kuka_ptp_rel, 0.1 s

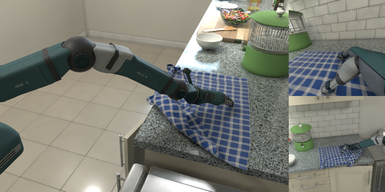R joints 51 66 60 -7 59, 620 -622 925, 75 -10 -66, -6 -100 8, 96, tips 16 -10 124, 21 103 125, 5 104 125. Torso joints 631. Camera -310 -640 1523, 79 27 -55, 33 -94 1

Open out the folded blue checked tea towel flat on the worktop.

; hold
